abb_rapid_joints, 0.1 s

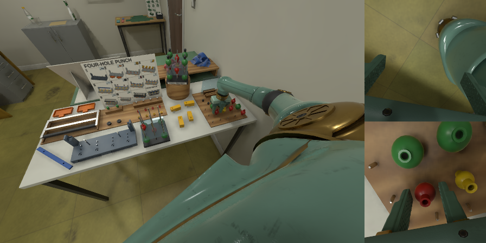R joints 34 59 -37 58 94 -86 -139, 416 -581 819, 0 0 -100, -46 -89 0, 39. L joints -47 53 -14 126 39 -71 62, 97 335 749, 0 0 -100, 0 -100 0, 110. Torso joints 387. Base. Head -38 51. Camera 109 -47 1418, 49 -39 -78, -62 -79 0
T_ROB_R: MoveAbsJ [33.5,58.9,-37.2,57.9,93.6,-86.1,-139.1], vmax, fine, tool0;
T_ROB_R: g_MoveTo 39.3;
T_ROB_L: MoveAbsJ [-46.9,52.9,-13.9,125.5,39.2,-70.6,61.6], vmax, fine, tool0;
T_ROB_L: g_MoveTo 110.0;
Set_torso [387.5];
Set_base [0.0,0.0,0.0];
Set_head [-38.2,51.1];

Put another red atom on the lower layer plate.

T_ROB_R: g_MoveTo 21.3;
Set_head [-38.1,51.1];
